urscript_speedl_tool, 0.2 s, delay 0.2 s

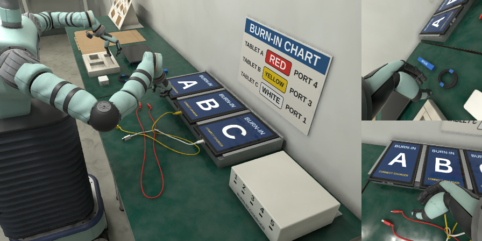R -92 601 1062, -45 76 46, 88 45 12, 21, tips 13 23 105, 18 57 105, 3 56 105. L -344 588 1428, 0 100 0, -98 0 -19, 20, tips 13 -23 104, 18 -55 105, 3 -56 105. Base. Camera 720, 0 58 82, 100 0 0

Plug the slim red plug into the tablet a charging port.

speedl(in_tool([0.032, -0.015, 0.068, -0.24, -0.37, -0.41]), a=5) # right
rq_move(189) # right
set_thumb([0.000, 0.000, 0.000]) # right
set_index([0.000, 0.000, 0.000]) # right
set_middle([0.000, 0.000, 0.000]) # right
speedl(in_tool([0.000, 0.000, 0.000, 0.00, 0.00, 0.00]), a=5) # left
rq_move(190) # left
set_thumb([0.000, 0.000, 0.000]) # left
set_index([0.000, 0.000, 0.000]) # left
set_middle([0.000, 0.000, 0.000]) # left
set_base([0.000, 0.000, 0.00])
